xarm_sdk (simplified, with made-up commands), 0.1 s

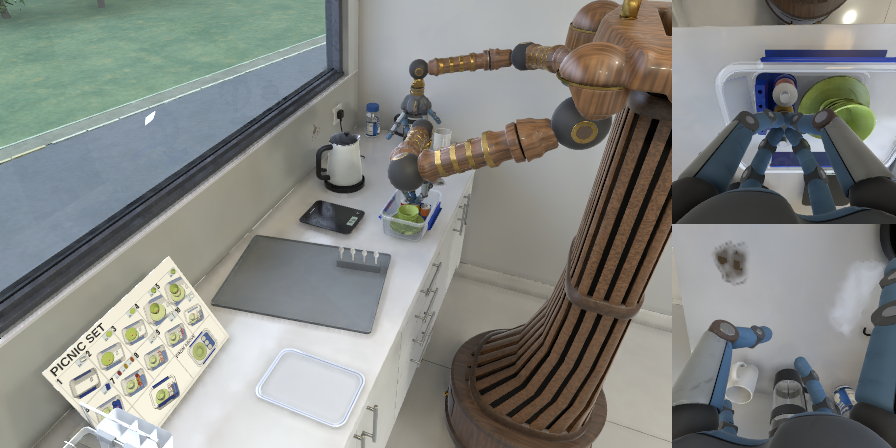R 695 -539 168, -1 2 -100, 85 -53 -2, 53, tips 0 -37 179, 146 0 158, 0 36 179, -146 0 157. L 557 -139 87, 0 0 -100, -70 72 0, 8, tips 0 14 178, 13 0 179, 0 -14 178, -15 0 179. Base. Camera 151 1445 1102, 35 -74 -57, -91 -42 -2
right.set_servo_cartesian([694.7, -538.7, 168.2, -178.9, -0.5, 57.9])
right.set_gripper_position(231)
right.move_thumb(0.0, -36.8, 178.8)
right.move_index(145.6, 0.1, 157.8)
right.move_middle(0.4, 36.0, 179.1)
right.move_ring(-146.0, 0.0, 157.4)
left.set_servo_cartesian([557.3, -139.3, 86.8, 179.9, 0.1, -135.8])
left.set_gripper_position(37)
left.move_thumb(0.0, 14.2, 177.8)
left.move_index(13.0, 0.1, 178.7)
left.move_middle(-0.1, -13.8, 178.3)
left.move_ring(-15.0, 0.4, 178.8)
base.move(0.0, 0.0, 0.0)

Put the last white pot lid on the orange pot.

right.set_servo_cartesian([694.7, -538.5, 168.3, -178.9, -0.5, 57.9])
right.set_gripper_position(232)
right.move_thumb(0.0, -37.1, 178.8)
right.move_index(146.3, 0.1, 157.9)
right.move_middle(0.4, 36.4, 179.3)
right.move_ring(-146.3, -0.1, 157.1)
left.set_servo_cartesian([557.4, -140.1, 81.9, 180.0, 0.1, -135.8])
left.set_gripper_position(0)
left.move_thumb(0.0, 6.3, 173.3)
left.move_index(-1.7, -0.4, 170.5)
left.move_middle(-0.8, -1.1, 171.1)
left.move_ring(-0.5, 0.2, 169.9)
base.move(0.1, -0.1, 0.0)
